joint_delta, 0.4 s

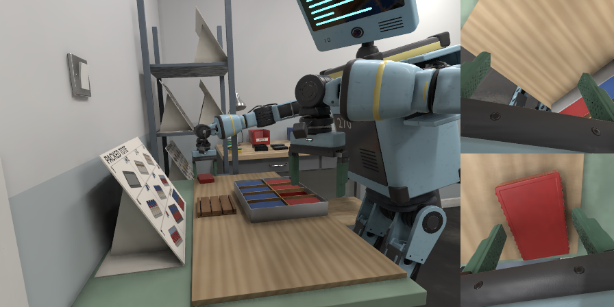R joints 90 28 -82 39 -99 81 -87, 629 -353 41, 0 0 -100, 99 14 0, 83. L joints 91 72 -75 124 -92 94 -96, 370 337 165, 0 -1 -100, 54 -84 1, 110. Torso joints 490. Base. Camera 610 909 344, -8 -98 -16, -99 9 -5

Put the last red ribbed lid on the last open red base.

R502502500503500502502478
